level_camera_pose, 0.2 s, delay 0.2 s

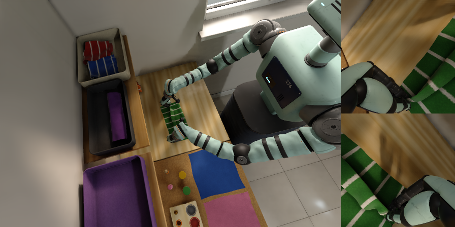R -77 930 465, 30 95 7, -93 31 -21, 0, tips 13 34 105, 18 44 106, 3 43 106. L -32 929 227, 31 95 6, 93 -31 18, 0, tips 12 -31 105, 17 -42 105, 3 -39 106. Base. Camera 955, -6 92 40, 100 7 0
R481733366530595507407531479000t500500500i500500500m500500500 L492732307531595506593469518000t500500500i500500500m500500500 B500500500

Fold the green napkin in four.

R480734366530595507407530479000t500513496i499492497m501496498 L491734306530595506593469519000t502486496i500508497m501504498
